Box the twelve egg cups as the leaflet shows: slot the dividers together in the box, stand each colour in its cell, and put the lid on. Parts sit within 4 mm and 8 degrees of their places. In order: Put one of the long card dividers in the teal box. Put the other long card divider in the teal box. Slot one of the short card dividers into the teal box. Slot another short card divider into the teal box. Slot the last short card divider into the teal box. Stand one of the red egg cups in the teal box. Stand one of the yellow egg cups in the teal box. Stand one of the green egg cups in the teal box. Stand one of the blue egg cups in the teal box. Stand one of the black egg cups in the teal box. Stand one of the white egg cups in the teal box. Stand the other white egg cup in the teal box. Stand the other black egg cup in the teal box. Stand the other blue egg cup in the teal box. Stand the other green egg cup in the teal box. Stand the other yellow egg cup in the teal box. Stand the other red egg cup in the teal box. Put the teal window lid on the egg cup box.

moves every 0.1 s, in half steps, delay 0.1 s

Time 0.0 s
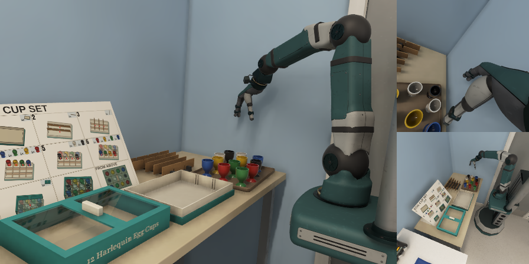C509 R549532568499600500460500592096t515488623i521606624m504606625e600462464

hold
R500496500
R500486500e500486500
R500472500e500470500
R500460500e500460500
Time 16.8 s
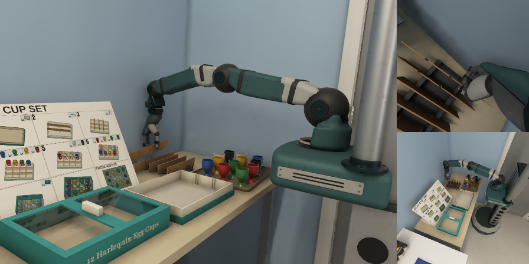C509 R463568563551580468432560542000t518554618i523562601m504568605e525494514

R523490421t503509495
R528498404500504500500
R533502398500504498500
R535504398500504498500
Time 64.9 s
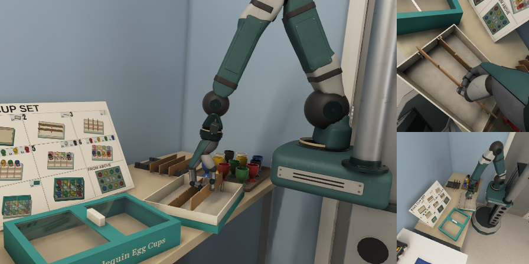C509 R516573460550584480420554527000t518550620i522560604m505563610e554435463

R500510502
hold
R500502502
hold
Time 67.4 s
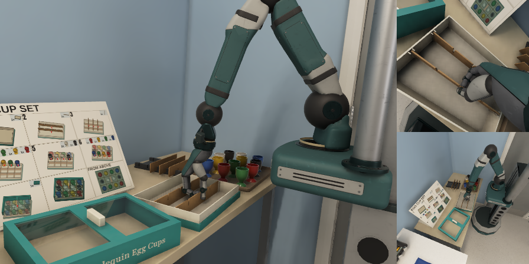C509 R509580461543584468428553544000t518550621i522559605m505563609e545440465

R482500504498518500500
R482500504498518500500
R482500504498518500500
R484500503498516502500
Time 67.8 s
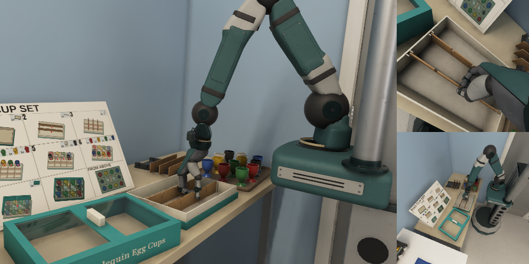C509 R505580461538584461434554553000t517549621i522558605m505563609e543441466

R488500503498512502500
R494500501500508500500
hold
R498500500500502500500
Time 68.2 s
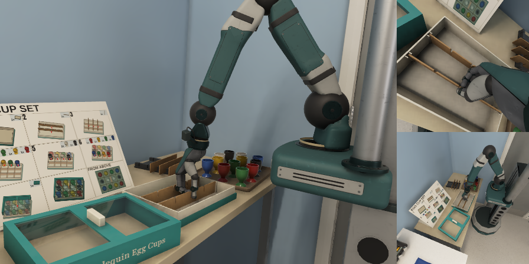C509 R503580462535584459437554556000t517549621i522558606m505563609e543441466

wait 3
Rt498489504i500499500m500499500
Rt496483505i500499500
Rt496481505i500501500
Rt498491502i500501500m500501500
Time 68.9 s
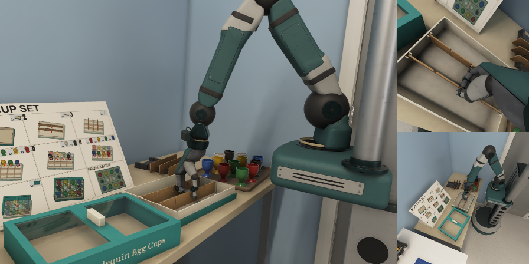C509 R503580462535584459437554556007t515538625i522557606m505562609e543441466

Rt501504499
Rt502509498
hold
Rt501504499
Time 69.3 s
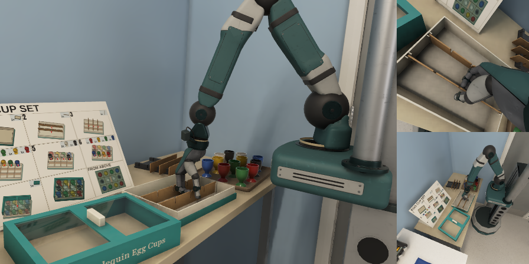C509 R503580462535584459437554557007t515538625i522558606m505563609e543441466

Rt500502499
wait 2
R500492502
R500480502
R500462502
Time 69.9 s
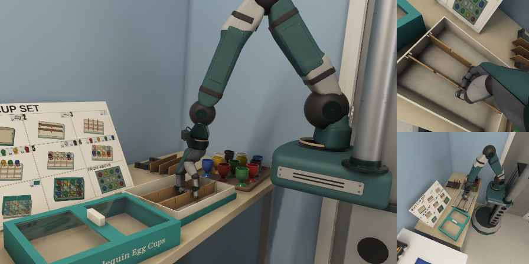C509 R503579462535584459437554557004t515541624i522558606m505563609e545440466

R499452504
R495458515
R490472531
R478486558502500498500
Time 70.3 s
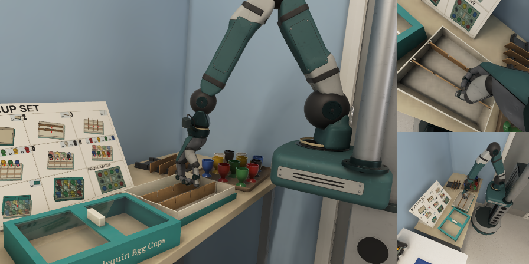C509 R503571463535584459437553557004t515541624i522558606m505563609e551436466

R469494583501498496500
R464500598501496496500
R466500604501494496500
R466500604501492496500
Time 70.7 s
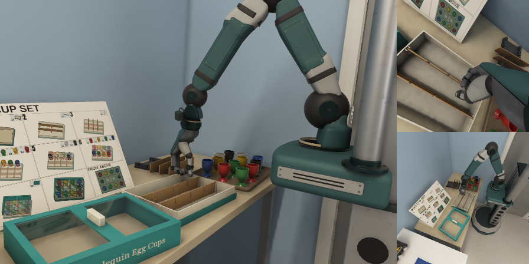C509 R497569479537584460438554557004t515541624i522558606m505563609e548438473

R464500604501492496500
R461500603502490498500
R461498603500488498500
R457496604499486496500
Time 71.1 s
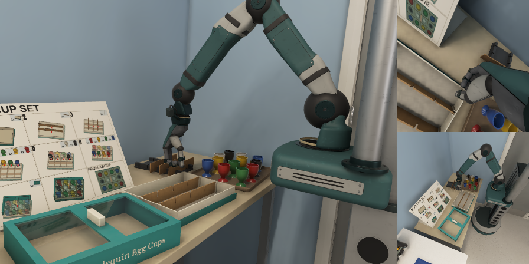C509 R489569502542583463436556553004t515541624i522558606m505563609e542445483

R456496606499484496500
R458496606500484498500
R461496603500482498500
R464496598500482498500
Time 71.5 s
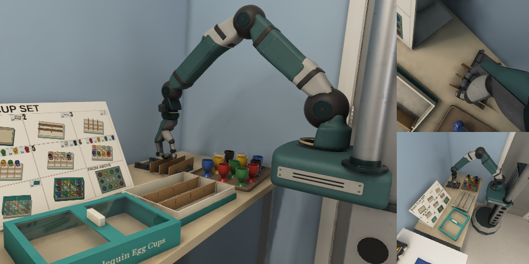C509 R479568527549581468432559544004t515541624i522558606m505563609e535458497

R467500591500484498500
R474502569500488500500
R484502540500492500500
R494500518500496500500
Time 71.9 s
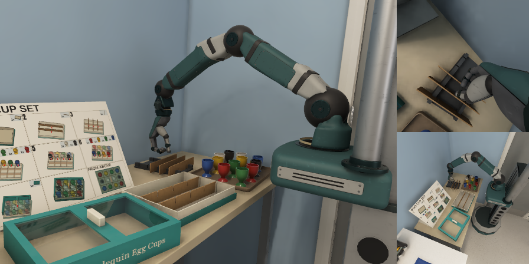C509 R473568544554580472429560536004t515541624i522558606m505563609e531467504

hold
hold
hold
R498516500500504500500
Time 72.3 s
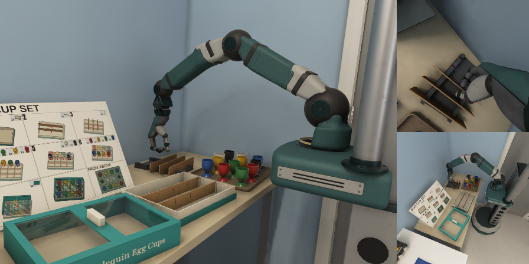C509 R473568546554580473428560535004t515541624i522558606m505563609e530469506

R498532502500508500500
R500538502
R500536502
R500534500
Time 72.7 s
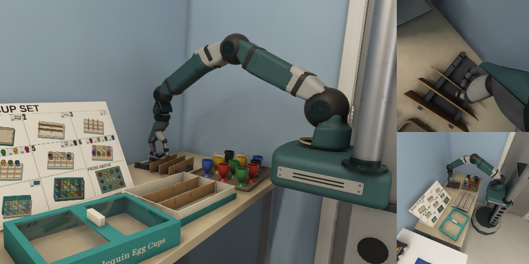C509 R473574546553580471430561538004t515541624i522558606m505563609e529472507

R500530500
R504520499
R507508496
R505502497500502500500
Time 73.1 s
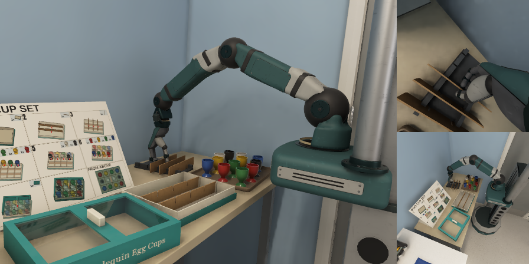C509 R473580546553580471430561538004t515541624i522558606m505563609e528475508

hold
hold
hold
Rt502512495
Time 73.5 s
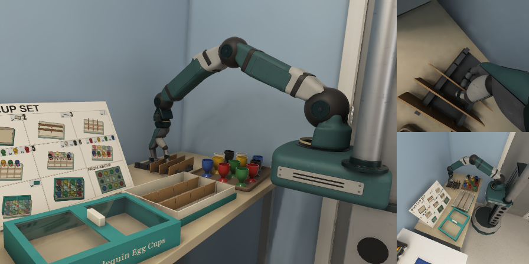C509 R473580546553580471430561538004t515541624i522558606m505563609e528475508

Rt503513495
Rt503513494
Rt503513493
hold
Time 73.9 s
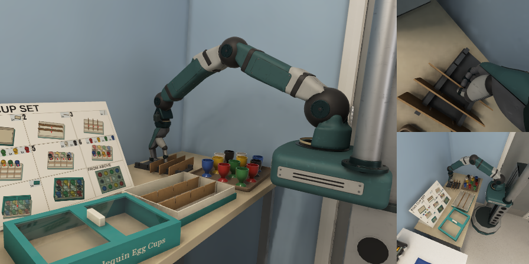C509 R473580546553580471430560538000t517549620i522559605m505564609e528475508

Rt503513493m500499500
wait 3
R502494500
R502484498
R500470498
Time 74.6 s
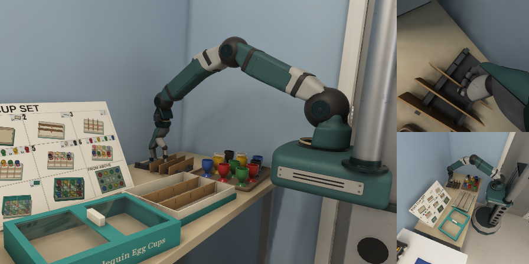C509 R473579546553580471430560538000t517550620i522560606m505564609e529474507

R499458496
R501454496
R504454489500504500500
R509468465500512500500
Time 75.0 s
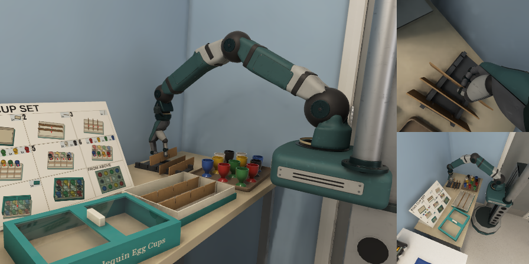C509 R474570545553580471430560539000t517550620i522560606m505564609e531468505

R513482440500518500500
R517492418500524500500
R520496405500528502500
R522498397500530502500
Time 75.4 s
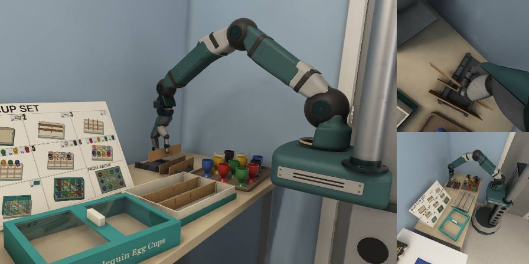C509 R476567531547580464436560549000t518550620i522560606m505564609e535457496

R524500394500530500500
R524502396500528500500
R523504399500528500500
R520504403500532502500
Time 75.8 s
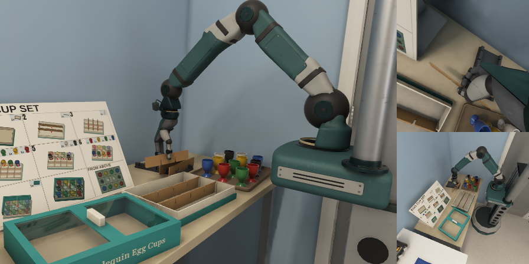C509 R481567508537581455448559562000t518550620i522560606m505564609e539448485

R513502413500534502500
R509500428498536500500
R504498446498538500500
R503498456498540502500
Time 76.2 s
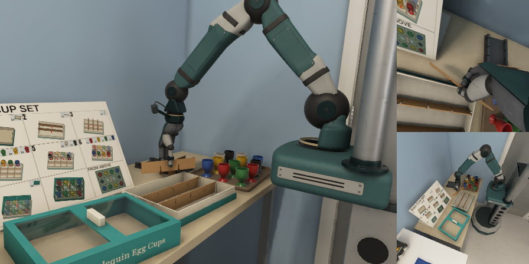C509 R483567490523581446465559573000t518550620i522560606m505564609e542443478

R502500461498538502500
R502502461498536500500
R501502459498536500500
R503502460498536502500
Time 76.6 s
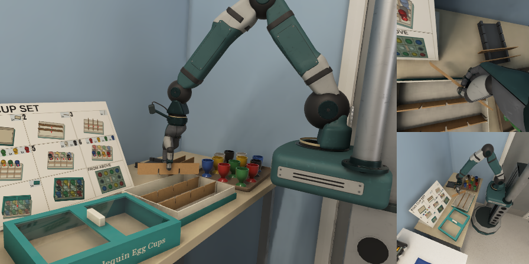C509 R483567482508581442483559579000t518550620i522560606m505564609e543442474

R506500462498536502500
R505500460498536502500
R505498458498534500500
R505498458498534500500
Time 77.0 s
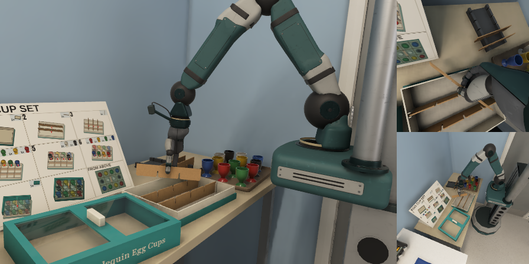C509 R483568472489580441507560580000t518550620i522560606m505564609e546439469

R503498460497534503500
R501498459497532503500
R500498455496532501500
R500500455496532501500
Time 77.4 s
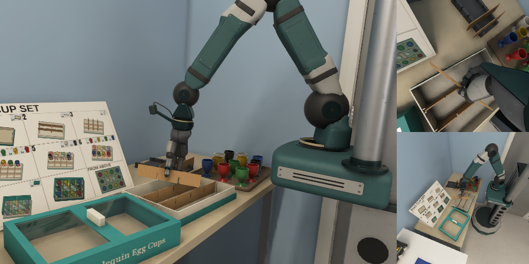C509 R483567463473579444525561575000t518550620i522560606m505564609e547438464

R501500457496532501500
R501500459496532501500
R502500463496528501500
R502500471498520500500
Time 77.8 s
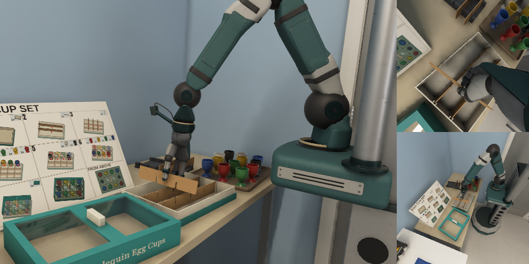C509 R483567454460577451542563565000t518550620i522560606m505564609e548438460

R500498484498514500500
R500498492
hold
hold
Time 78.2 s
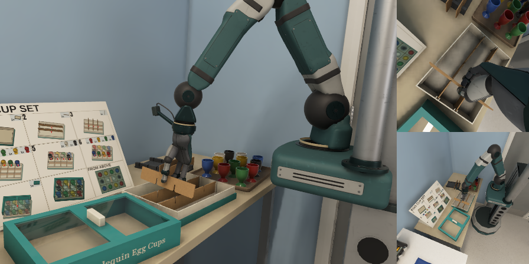C509 R483567451455577454547564561000t518550620i522560606m505564609e548438459

hold
R500504498501500494500
R501508496501500485500
R501508496500500482500
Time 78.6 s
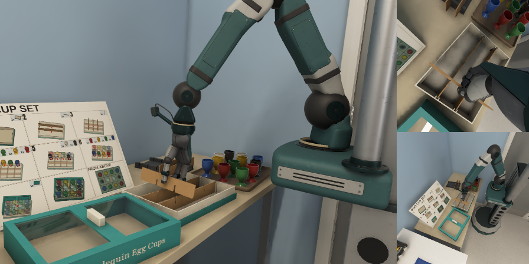C509 R483568451459579454550561561000t518550620i522560606m505564609e546439458

R499508496500498484500
R500512498
R498516500
R498512502500500500500
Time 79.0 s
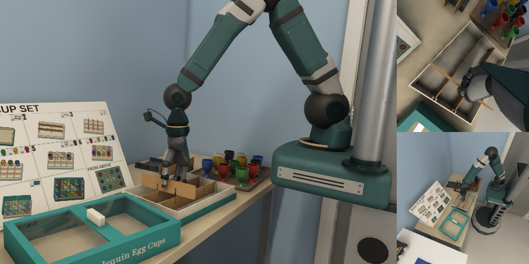C509 R483570450466582454554557562000t518550620i522561606m505564609e543441458

R497506503
R497502503
R497502505
R497502505
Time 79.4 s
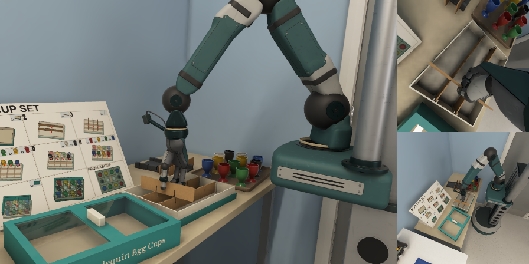C509 R482571451466582454554557562000t518550620i522560606m505564609e541442458

R497502503
R498508500
R500516500501500504500
R502518498500500508500
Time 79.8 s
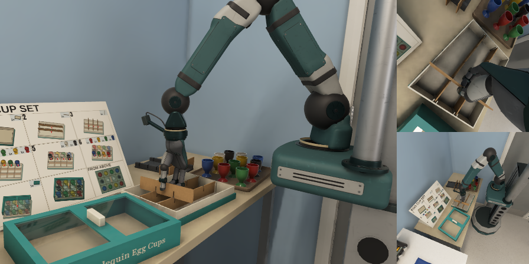C509 R482573451465582454554558562000t518550620i522560606m505564610e540443458

R503516495500500510500
R505516497500500508500
R506514499499500506500
R504508499
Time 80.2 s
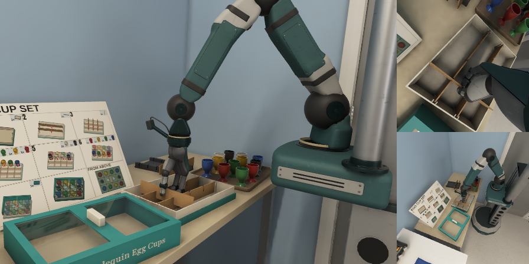C509 R482576451460579454550561561000t518550620i522561606m505564609e540443458

hold
hold
hold
R502508500
R502516500
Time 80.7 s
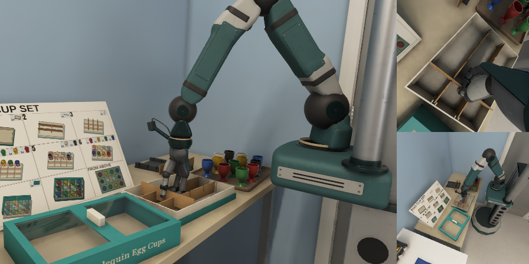C509 R483578450460579454550561561000t518550620i522561606m505564609e539444458

R500516498
R500512498
R500508500
hold
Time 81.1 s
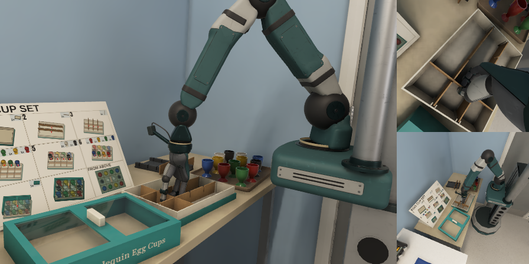C509 R483580450460579454550561561000t518550620i522560605m505564609e537445458

hold
Rt498490504i500499500m500500501
Rt497487505i500499500m500500501
Rt496486504i500501500m500501500
Rt498495501i500501500m500500499
